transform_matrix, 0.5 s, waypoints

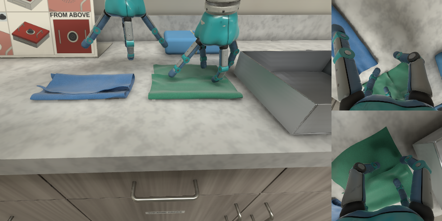R 502 -107 22, 18 -6 -98, -95 -26 -15, 46, tips 0 -28 123, 45 0 123, 0 31 123, -96 0 108. L 534 92 64, 17 10 -98, 95 27 19, 46, tips 0 28 123, 96 0 109, 0 -31 123, -92 0 113. Base. Head 0 39. Camera 162 0 167, 78 0 -63, 0 -100 0
right matrix: 0.247 -0.953 0.175 0.502 -0.964 -0.261 -0.060 -0.107 0.103 -0.154 -0.983 0.022; gripper: 0.046; thumb: 0.000 -0.028 0.123; index: 0.045 0.000 0.123; middle: 0.000 0.031 0.123; ring: -0.096 0.000 0.108
left matrix: -0.279 0.946 0.166 0.534 0.959 0.265 0.099 0.092 0.050 0.187 -0.981 0.064; gripper: 0.046; thumb: 0.000 0.028 0.123; index: 0.096 0.000 0.109; middle: 0.000 -0.031 0.123; ring: -0.092 0.000 0.113
base: 0.000 0.000 0.000
head: 0.001 0.680

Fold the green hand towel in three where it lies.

right matrix: 0.258 -0.965 0.048 0.548 -0.963 -0.261 -0.069 -0.113 0.079 -0.028 -0.996 0.036; index: 0.045 0.000 0.124; ring: -0.098 0.000 0.107
left matrix: -0.271 0.962 0.035 0.559 0.961 0.268 0.071 0.040 0.059 0.053 -0.997 0.041; thumb: 0.000 0.029 0.123; index: 0.101 0.000 0.104; ring: -0.092 0.000 0.112
base: 0.000 0.000 -0.001
